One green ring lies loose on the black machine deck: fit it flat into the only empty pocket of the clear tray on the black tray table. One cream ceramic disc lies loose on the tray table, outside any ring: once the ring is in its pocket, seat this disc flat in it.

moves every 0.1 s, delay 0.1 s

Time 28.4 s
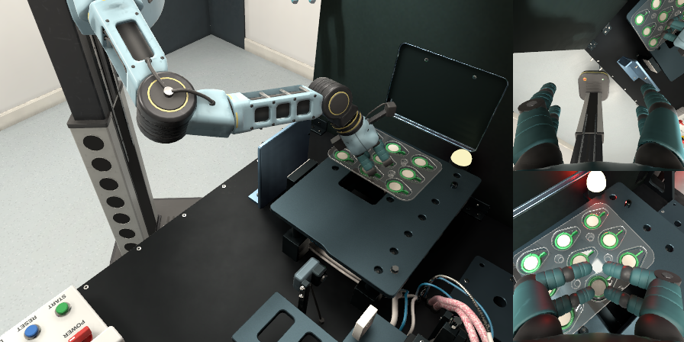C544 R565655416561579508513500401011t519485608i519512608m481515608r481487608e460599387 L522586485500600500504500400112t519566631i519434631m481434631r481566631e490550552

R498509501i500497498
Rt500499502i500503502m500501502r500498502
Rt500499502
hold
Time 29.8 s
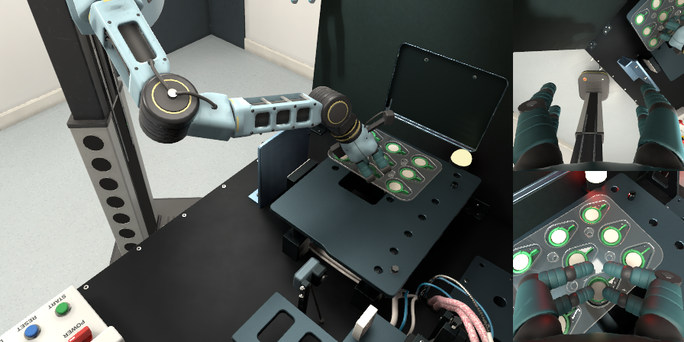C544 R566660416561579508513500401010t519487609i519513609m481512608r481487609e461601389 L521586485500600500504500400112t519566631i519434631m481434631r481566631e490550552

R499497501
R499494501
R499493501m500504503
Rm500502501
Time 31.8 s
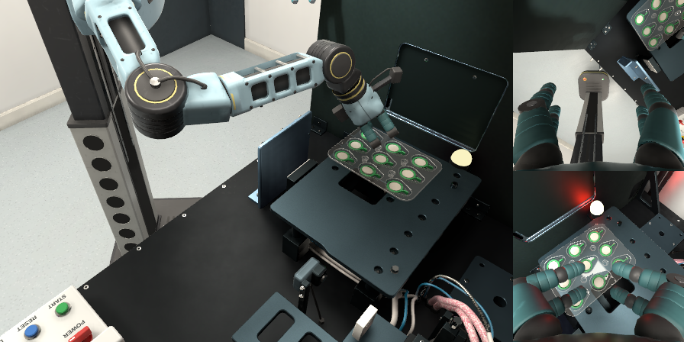C544 R564636416561579508513500401030t519477609i519523609m481523609r481477609e459593383 L522586485500600500504500400112t519566631i519434631m481434631r481566631e490551552

hold
hold
R496514500500499500500t500505500i500495500m500495500r500505500
R494529499500497500500
R493543498500495500500t500505500i500495500m500495500r500505500
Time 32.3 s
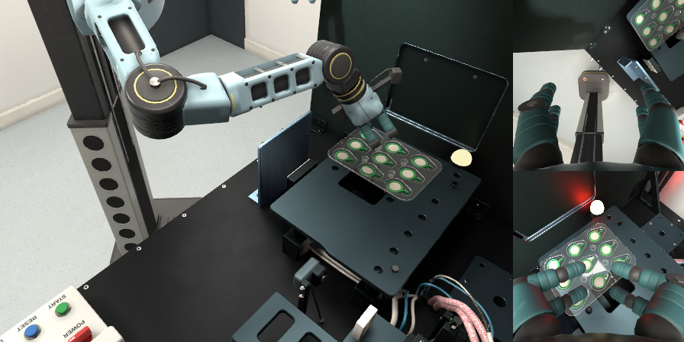C544 R563637416561579508514500401025t519480609i519521609m481521609r481479609e459593383 L522586485500600500504500400112t519566631i519434631m481434631r481566631e490551552

R493546498500495500500t500505500i500495500m500495500r500505500
R495544498500495500500t500505500i500495500m500495500r500505500
R496538499t500505500i500495500m500495500r500505500
R499529500500498499500t500505500i500495500m500495500r500505500
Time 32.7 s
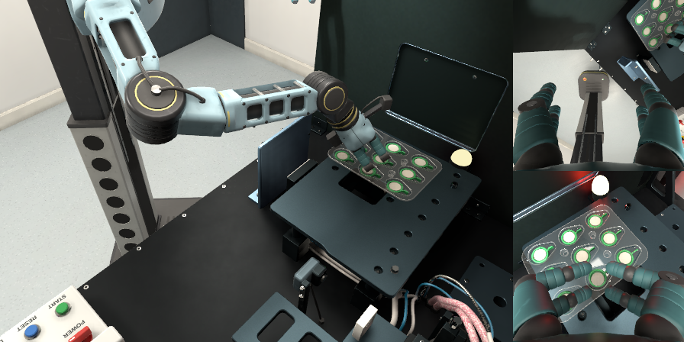C544 R562652415560579512519500402013t519486609i519515609m481515609r481484609e457596383 L522586485500600500504500400112t519566631i519434631m481434631r481566631e490551552

R499521501t500505500i500495500m500495500r500505500
R500512502t500505500i500495500m500495500r500505500
Rt500505500i500495500m500495500r500505500
Rt500505500i500495500m500495500r500505500
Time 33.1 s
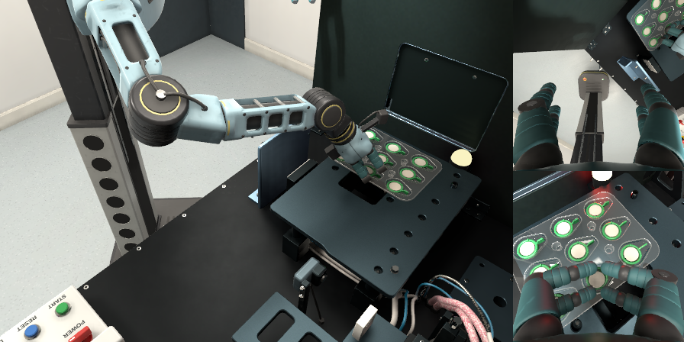C544 R562659415560579513520500402002t519492609i519510609m481509609r481490609e457599385 L522586485500600500504500400112t519566631i519434631m481434631r481566631e490551552

Ri500495500m500495500r500505500
Rt500502499i500498499m500498499r500503499
Rt500504497i500495496m500495496r500505496
Ri500494496m500495496r500506496
Ri500494496
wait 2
R499500501m500495497
R500501502
R501502502
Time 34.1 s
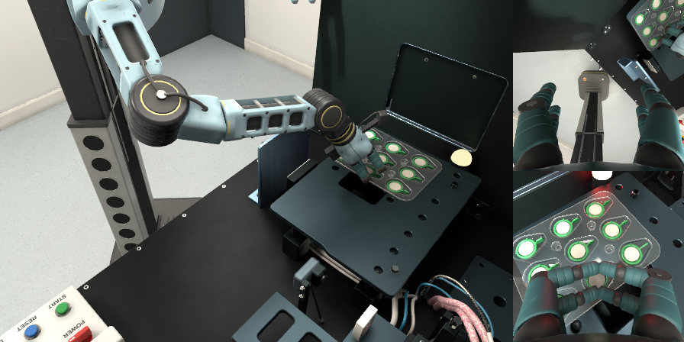C544 R562659415560579513520500402000t519495609i519507609m481506609r481494609e457599385 L522586485500600500504500400112t519566631i519434631m481434631r481566631e490551552

R502502502
R502501502
R502500502
R502499502
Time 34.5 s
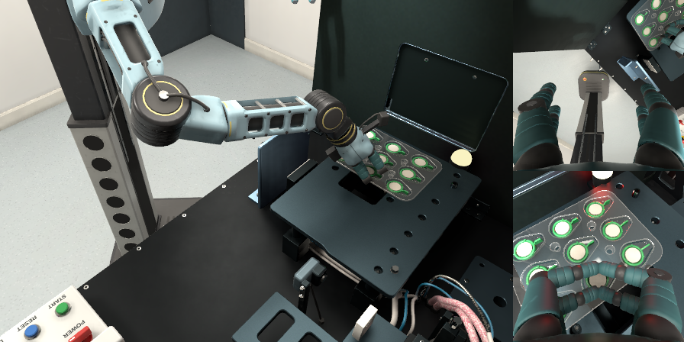C544 R563660415560579513520500402000t519495609i519507609m481506609r481494609e458600386 L522586485500600500504500400112t519566631i519434631m481434631r481566631e490551552

R502500502
R502500502
hold
hold
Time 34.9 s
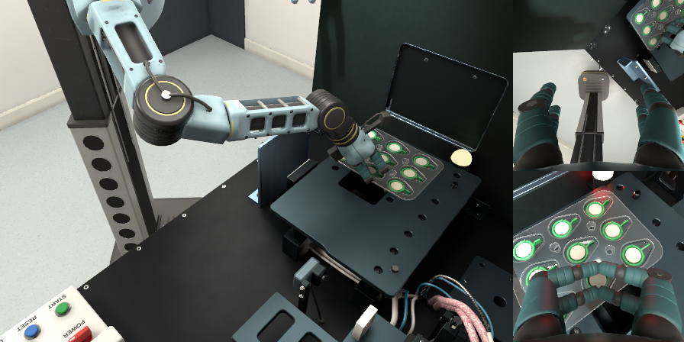C544 R564660416560579513520500402000t519495609i519507609m481506609r481494609e459600387 L521586485500600500504500400112t519566631i519434631m481434631r481566631e490551552

hold
hold
hold
R499497501
R499495501500499500500t500501498i500497497m500498497r500502497
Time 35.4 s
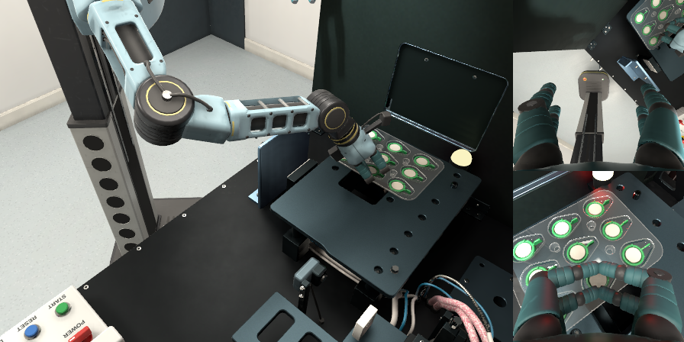C544 R564660416560579512520500402000t519495609i519507609m481506609r481494609e459600387 L521586485500600500504500400112t519566631i519434631m481434631r481566631e490551552

R500494502500497500500t500494499i500504499m500504499r500495499
R501494503500494500500t500489500i500510500m500511500r500489500
R503495503500490500500t500489501i500511501m500511501r500489501
R504495504500487500500t500492501i500508501r500492501
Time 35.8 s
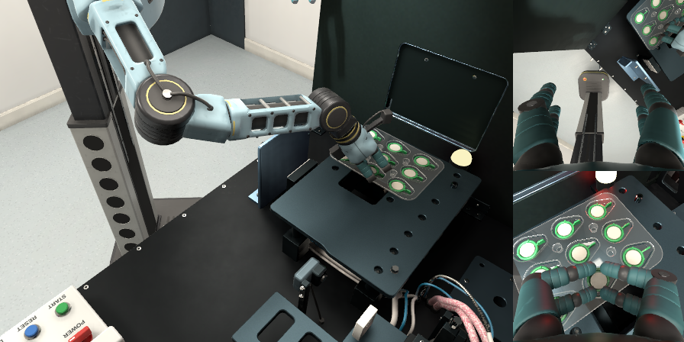C544 R564659416560579515524500403008t519488609i519512609m481512608r481488609e459600387 L522586485500600500504500400112t519566631i519434631m481434631r481566631e490551552

R505496504500486500500t500496500
R504498505500486500500m500502500
R504499504500488499500
R503499504500489499500
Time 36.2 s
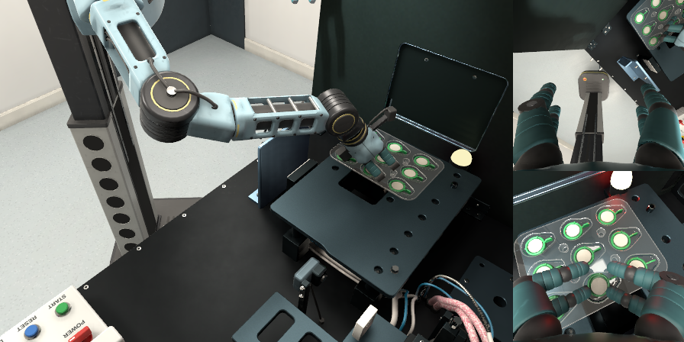C544 R566658417557579523537500407019t519482609i519518609m481517609r481483610e461599388 L522586485500600500504500400112t519566631i519434631m481434631r481566631e490551552

R502499503500492499500
R501499502500494500500
R500499502
hold
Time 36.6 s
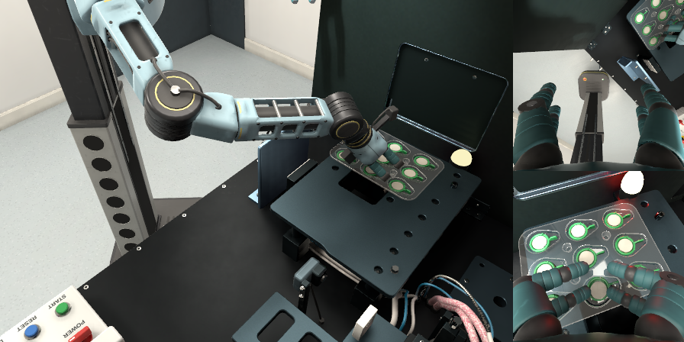C544 R567658418554579529547500412020t519482609i519518610m481518609r481482610e463599389 L522586485500600500504500400112t519566631i519434631m481434631r481566631e490551552

hold
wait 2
R499501501499501500500
R499504501500503500500
R499505501
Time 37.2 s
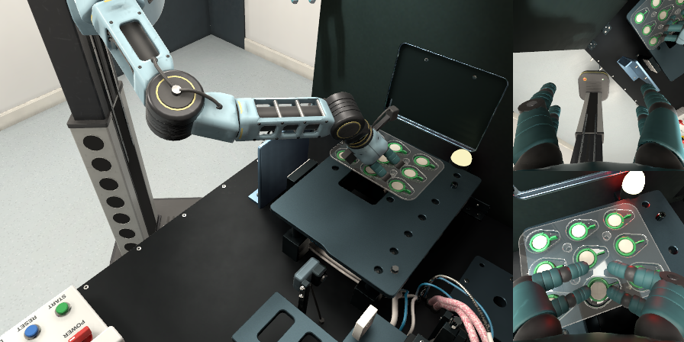C544 R567659418554579529547500412020t519482609i519518609m481518609r481482610e463599389 L522586485500600500504500400112t519566631i519434631m481434631r481566631e490551552

R499505500
hold
R499501501
R498500501
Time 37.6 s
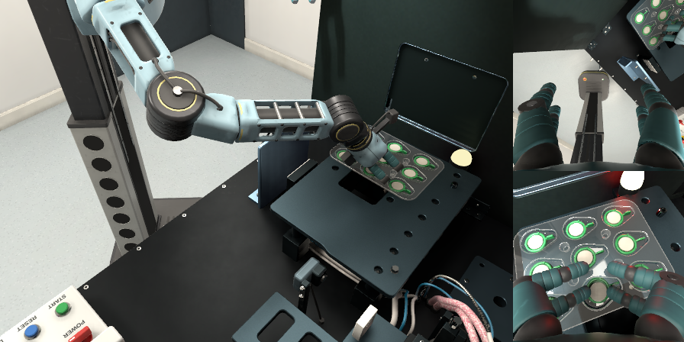C544 R567660418555579528545500411020t519482609i519518609m481518609r481482610e463600390 L522586485500600500504500400112t519566631i519434631m481434631r481566631e490551552

hold
Rr500499500
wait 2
Rt500501499i500498499m500499499r500501499
Rt500502499i500496498m500496498r500504498
Rt500503498i500494497m500494497r500506497
Rt500503499
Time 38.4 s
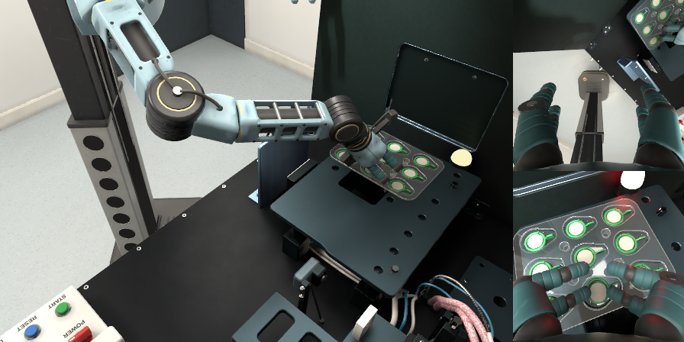C544 R567661418555579528545500411018t519482609i519517609m481518609r481483609e463600390 L522586485500600500504500400112t519566631i519434631m481434631r481566631e490551552

Rt500503499
R499499501i500498499
hold
hold
hold
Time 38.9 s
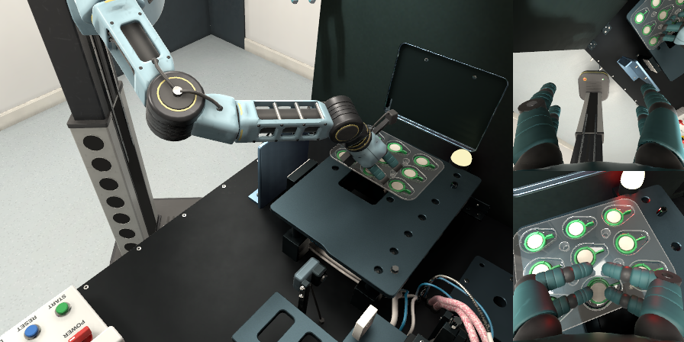C544 R567661418555579528545500411009t519486607i519512606m481515608r481485608e463600390 L522586485500600500504500400112t519566631i519434631m481434631r481566631e490551552

R498499501
R497499502
R496499502
R496498501
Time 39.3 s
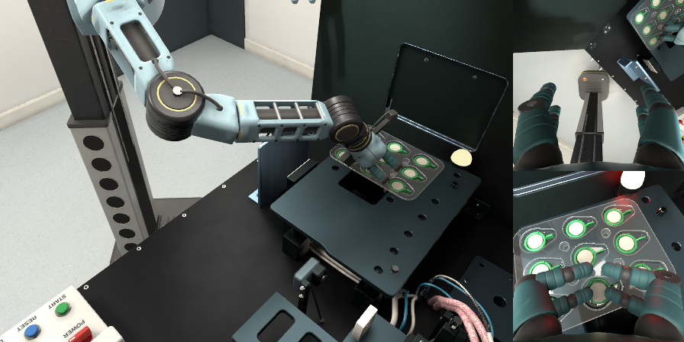C544 R567661418555579528545500411008t519486607i519511606m481515608r481485608e463600390 L522586485500600500504500400112t519566631i519434631m481434631r481566631e490551552

R497497501
R498496501
R498495501
R499495501
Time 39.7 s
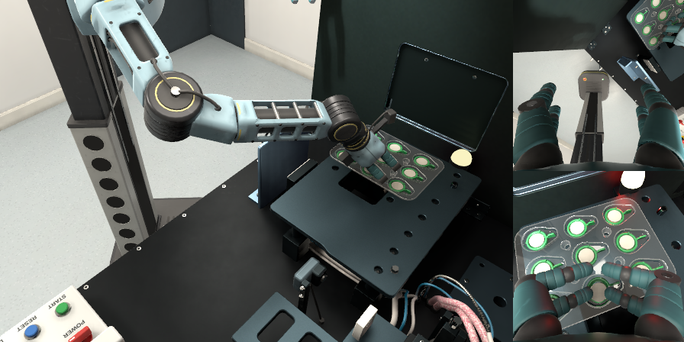C544 R566660418555579528545500411008t519486607i519511606m481515608r481485608e462600389 L522586485500600500504500400112t519566631i519434631m481434631r481566631e490551552

hold
hold
hold
hold
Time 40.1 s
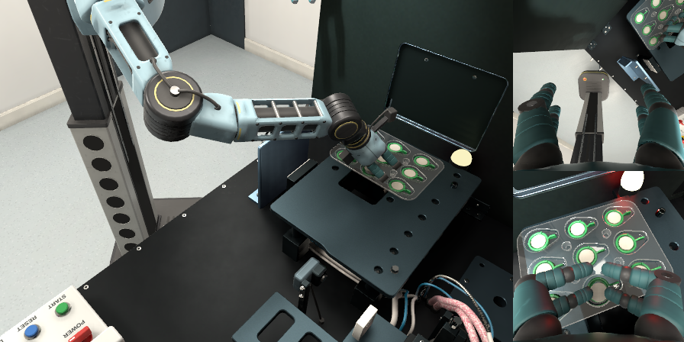C544 R567659418555579528545500411008t519486607i519511606m481515608r481485608e462599389 L522586485500600500504500400112t519566631i519434631m481434631r481566631e490551552

hold
R500499502
R501499503
R501500503
R500501502
R499502501
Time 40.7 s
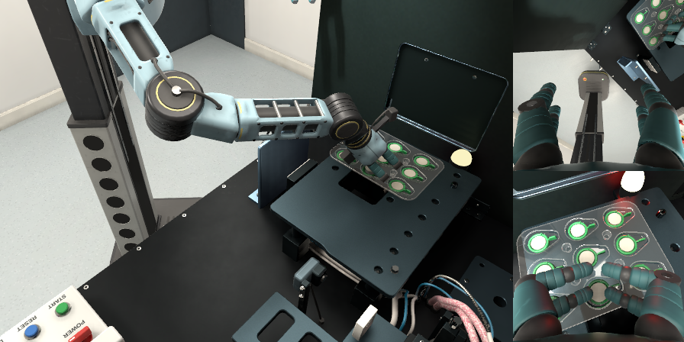C544 R567659419555579528545500411008t519486607i519511606m481515608r481485608e463600389 L522586485500600500504500400112t519566631i519434631m481434631r481566631e490551552

R499502501
hold
hold
hold
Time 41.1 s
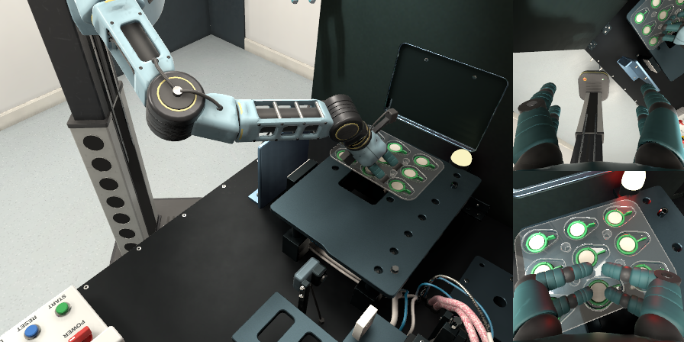C544 R567660419555579528545500411008t519486607i519511606m481515608r481485608e463600390 L522586485500600500504500400112t519566631i519434631m481434631r481566631e490551552

hold
hold
R499500501
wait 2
R499500501
hold
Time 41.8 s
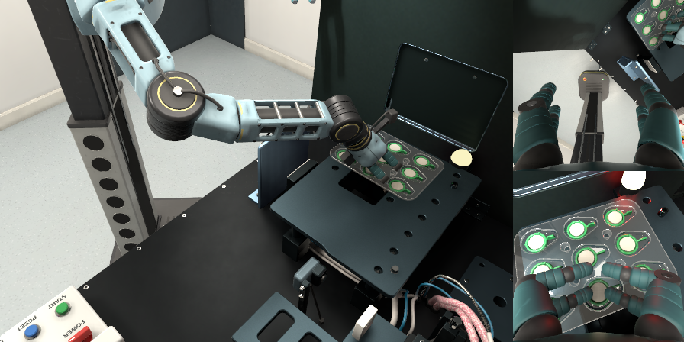C544 R567661419555579528545500411008t519486607i519511606m481515608r481485608e463600390 L522586485500600500504500400112t519566631i519434631m481434631r481566631e490551552

hold
hold
Rt500499500i500501500r500503499
Rt500498501i500503501m500499500r500501500
